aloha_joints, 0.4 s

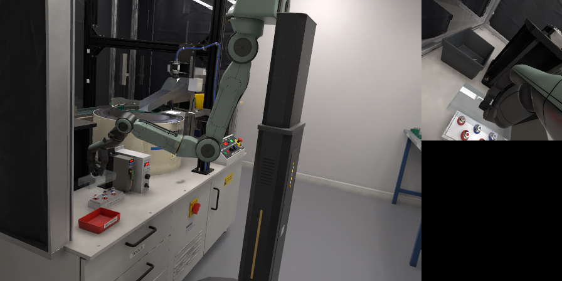R joints -25 7 101 -16 -73 25, 588 199 150, 1 0 -100, 100 0 1, 8, tips 19 42 149, 31 68 150, 8 69 150, -13 52 68. Torso joints 675. Base. Camera -388 1190 638, 41 -88 -23, -89 -44 10
[-0.439, 0.117, 1.765, -0.275, -1.282, 0.441, 0.07, 0.019, 0.042, 0.149, 0.031, 0.068, 0.150, 0.008, 0.069, 0.150, -0.013, 0.052, 0.068, 0.675, 0.000, 0.000, 0.000]

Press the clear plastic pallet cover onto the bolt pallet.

[-0.389, 0.031, 1.781, -0.238, -1.214, 0.386, 0.00, 0.022, 0.069, 0.139, 0.028, 0.055, 0.145, 0.007, 0.058, 0.144, -0.013, 0.051, 0.068, 0.675, 0.000, 0.000, 0.000]
